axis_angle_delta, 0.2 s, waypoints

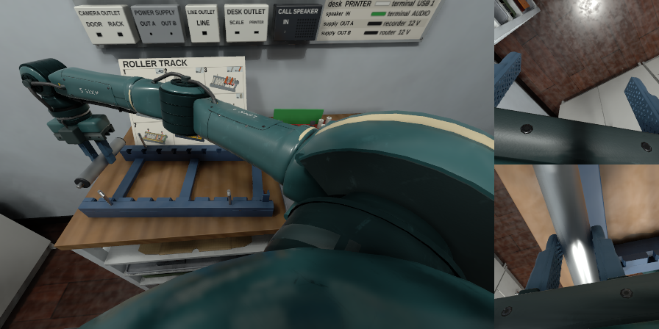R 620 -84 105, -6 6 -100, -76 -66 1, 31. L 433 341 256, 0 0 -100, 0 100 0, 110. Base. Head -50 45. Camera 82 -61 453, 46 -53 -71, -76 -65 0

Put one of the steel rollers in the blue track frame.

right position: 0.1 -0.2 -0.7; rotation: 0.90 0.44 -0.03 1.6; gripper: 1.9
left position: 0.0 0.0 0.0
base: 0.0 0.0 0.0
head: 0.1 0.0
